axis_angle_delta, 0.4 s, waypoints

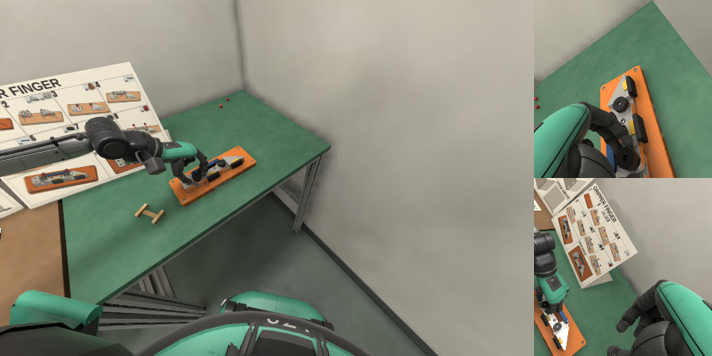R 498 123 427, 0 0 -100, 26 97 0, 8, tips 15 31 125, 15 63 125, 6 43 74, -10 40 66, -21 39 59. L 415 285 55, -1 1 -100, -89 46 1, 29, tips 15 -25 124, 24 -69 125, 6 -69 125, -10 -40 66, -21 -38 58. Base. Camera 128 14 452, 61 12 -78, 17 -99 -2

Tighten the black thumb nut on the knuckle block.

right position: 0.0 0.0 0.0; rotation: 0.09 -0.63 0.77 0.1; gripper: 0.7; thumb: 0.0 0.0 0.0; index: 0.0 0.0 0.0; middle: 0.0 0.0 0.0; ring: 0.0 0.0 -0.1; little: 0.1 0.0 -0.1
left position: 0.1 -0.1 0.0; rotation: 0.01 -0.02 1.00 43.4; gripper: 2.9; thumb: 0.0 0.0 0.0; index: 0.0 0.0 0.0; middle: 0.0 0.0 0.0; ring: 0.0 0.0 0.0; little: 0.0 0.0 0.1
base: 0.0 0.0 0.0
